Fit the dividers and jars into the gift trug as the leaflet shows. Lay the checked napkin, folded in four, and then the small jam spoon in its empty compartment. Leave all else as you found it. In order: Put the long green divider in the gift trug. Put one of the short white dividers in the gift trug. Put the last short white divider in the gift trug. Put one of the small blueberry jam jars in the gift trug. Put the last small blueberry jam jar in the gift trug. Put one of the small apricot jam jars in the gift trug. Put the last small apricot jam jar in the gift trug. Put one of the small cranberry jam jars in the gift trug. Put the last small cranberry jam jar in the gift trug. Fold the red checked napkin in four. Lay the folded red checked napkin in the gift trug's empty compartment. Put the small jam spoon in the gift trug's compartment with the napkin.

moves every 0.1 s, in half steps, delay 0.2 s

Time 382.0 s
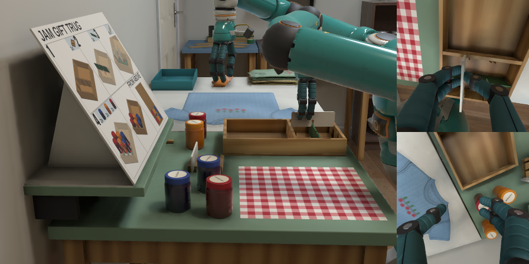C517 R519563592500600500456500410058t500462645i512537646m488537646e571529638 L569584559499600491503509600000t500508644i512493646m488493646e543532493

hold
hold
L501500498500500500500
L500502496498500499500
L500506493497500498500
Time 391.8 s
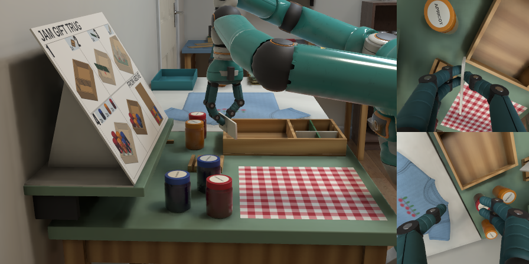C517 R519563592500600500456500410058t500462645i512537646m488537646e572529638 L518582545496600498593504537000t500508644i512493646m488493646e536538474

L603500554497438501500e523460560
L603502554496438502500
L603504557496438502500
L599504557497438501500
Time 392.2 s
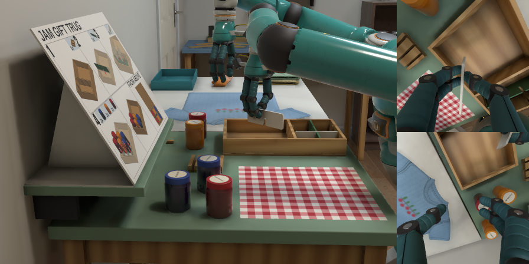C517 R519563592500600500456500410058t500462645i512537646m488537646e571529638 L540582557495600494567507574000t500508644i512493646m488493646e540531486

L593510551497442501500
L581514544497450501500
L562514533500462500500
L543512522500472500500
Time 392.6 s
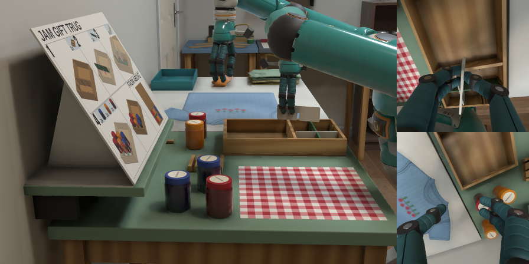C517 R519563592500600500456500410058t500462645i512537646m488537646e571529638 L562583569497599490527511596000t500508644i512493646m488493646e548528501

L521508512500486500500
hold
hold
hold
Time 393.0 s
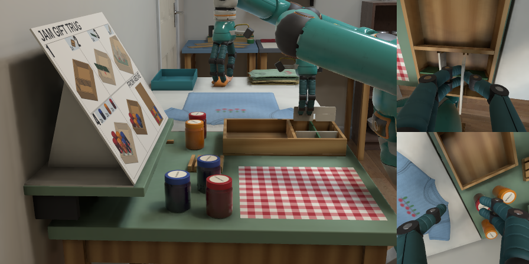C517 R519563592500600500456500410058t500462645i512537646m488537646e571529638 L572586574499599489507511599000t500508644i512493646m488493646e552528508

L498502499501500498500
L495504497504498498500
L493506496505498499500
L495508497
